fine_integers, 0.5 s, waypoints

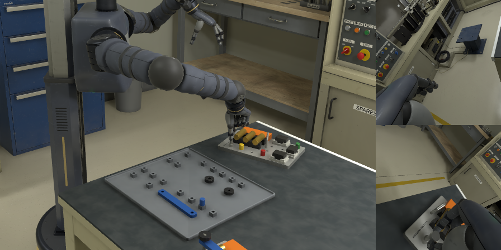R 494 -195 59, 1 -1 -100, 31 95 -1, 5, tips 17 31 124, 16 59 126, 7 45 63, -10 43 56, -22 41 51. L 423 293 256, 0 0 -100, -100 0 0, 96, tips 15 12 123, 21 -106 124, 4 -106 125, -12 -107 122, -28 -104 102. Base. Camera 275 -1794 802, 4 91 -41, 100 -3 3
49407,-19511,5930,4834,30937,-115,543,1679,3140,12412,1613,5896,12559,670,4471,6307,-1040,4277,5556,-2192,4139,5078,42277,29325,25591,22211,-22205,-2,9600,1511,1204,12307,2108,-10568,12423,402,-10621,12530,-1249,-10690,12154,-2809,-10439,10220,0,0,0

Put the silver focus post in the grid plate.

49177,-19845,7862,4793,30921,-162,1378,1710,2553,12438,1620,6580,12583,669,4425,6458,-1017,4262,5563,-2149,4136,5079,42329,29313,25626,22216,-22205,-3,9600,1511,1204,12307,2108,-10567,12423,402,-10621,12530,-1249,-10690,12154,-2809,-10439,10220,48,-2,-2
